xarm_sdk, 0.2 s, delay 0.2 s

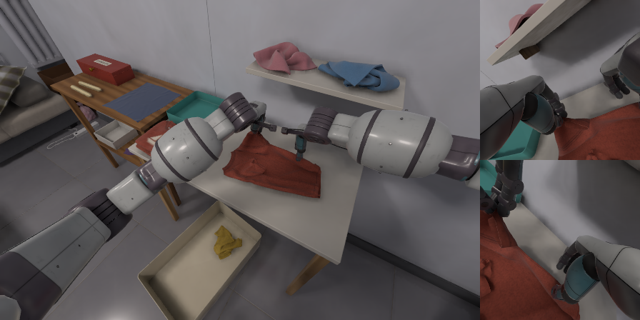R 817 -99 805, 0 0 -100, 100 -4 0, 40, tips 21 28 153, 30 88 154, 5 89 154. L 827 79 881, 26 -3 -97, -96 9 -26, 0, tips 16 -53 151, 32 -61 153, 6 -68 156. Base. Head 12 48. Camera 216 16 1381, 66 14 -74, 21 -98 0
right.set_servo_cartesian([816.8, -98.9, 805.4, -179.9, 0.0, 88.0])
right.set_gripper_position(285)
right.move_thumb(20.9, 28.1, 153.4)
right.move_index(29.9, 88.2, 154.5)
right.move_middle(5.5, 88.6, 154.3)
left.set_servo_cartesian([827.1, 78.6, 880.9, -164.8, -0.2, -95.4])
left.set_gripper_position(0)
left.move_thumb(16.1, -53.3, 150.5)
left.move_index(32.1, -61.0, 153.1)
left.move_middle(6.3, -68.3, 155.8)
base.move(0.0, 0.0, 0.0)
head.move(12.0, 48.0)

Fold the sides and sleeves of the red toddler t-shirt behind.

right.set_servo_cartesian([811.2, -99.5, 788.1, -180.0, 0.0, 85.7])
right.set_gripper_position(284)
right.move_thumb(21.1, 27.8, 153.4)
right.move_index(29.8, 88.3, 154.4)
right.move_middle(5.5, 88.7, 154.3)
left.set_servo_cartesian([827.2, 78.7, 880.6, -164.8, -0.2, -95.4])
left.move_thumb(24.6, -80.5, 138.2)
left.move_index(28.4, -44.0, 144.7)
left.move_middle(6.9, -53.3, 148.5)
base.move(0.2, 0.0, 0.0)
